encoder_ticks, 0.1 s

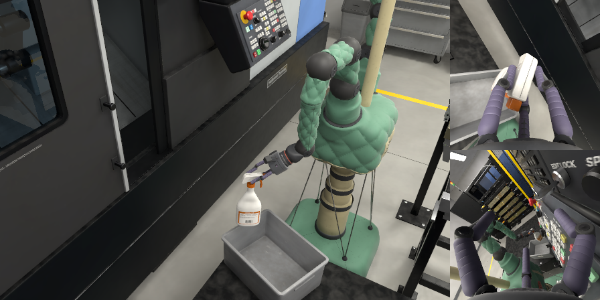R joints 9 1 13 89 66 88 83, 483 -115 1097, 10 99 -7, 99 -11 -13, 102. L joints 82 2 55 110 138 57 52, 234 555 527, 66 47 -59, 70 -11 70, 37. Torso joints 276. Camera -350 1741 1649, 42 -69 -60, -85 -52 1
2155,2063,2192,3055,2799,3046,2989,102,2981,2066,2673,3296,3613,2693,2644,37,276

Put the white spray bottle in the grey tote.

2155,2063,2192,3055,2799,3046,2988,102,3098,2128,2724,3262,3579,2771,2607,0,277
